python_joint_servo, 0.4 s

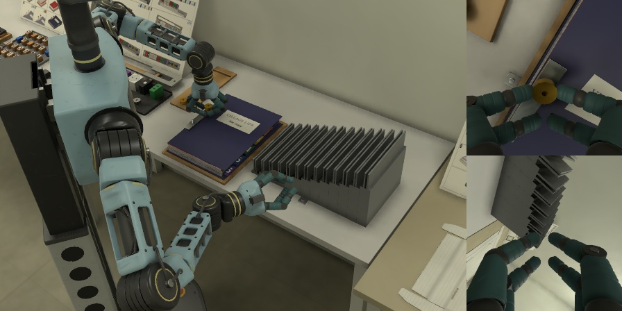R joints -9 64 -44 133 -60 -45 62, 443 -181 170, 96 23 -14, -5 65 76, 9, tips 19 -13 131, 19 13 131, -19 13 131, -19 -13 131. L joints 16 74 -43 119 63 -76 -161, 354 321 46, 0 0 -100, 93 -38 0, 19, tips 19 18 109, 19 -18 108, -19 -10 106, -19 11 105. Torso joints 750. Base. Camera 105 -1153 1211, 16 72 -67, 96 -27 -7
right.servo_j([-0.165, 1.110, -0.765, 2.315, -1.050, -0.786, 1.084])
right.gripper.move(0.009)
right.move_thumb(0.019, -0.013, 0.131)
right.move_index(0.019, 0.013, 0.131)
right.move_middle(-0.019, 0.013, 0.131)
right.move_ring(-0.019, -0.013, 0.131)
left.servo_j([0.273, 1.284, -0.743, 2.085, 1.093, -1.331, -2.814])
left.gripper.move(0.019)
left.move_thumb(0.019, 0.018, 0.109)
left.move_index(0.019, -0.018, 0.108)
left.move_middle(-0.019, -0.010, 0.106)
left.move_ring(-0.019, 0.011, 0.105)
torso.move(0.750)
base.move(0.000, 0.000, 0.000)

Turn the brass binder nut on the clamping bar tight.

right.move_thumb(0.019, -0.012, 0.131)
right.move_index(0.019, 0.012, 0.131)
right.move_ring(-0.019, -0.012, 0.131)
left.servo_j([0.273, 1.284, -0.743, 2.084, 1.094, -1.330, -2.814])
left.gripper.move(0.027)
left.move_thumb(0.019, 0.023, 0.109)
left.move_index(0.019, -0.022, 0.108)
left.move_middle(-0.019, -0.014, 0.106)
left.move_ring(-0.019, 0.015, 0.106)
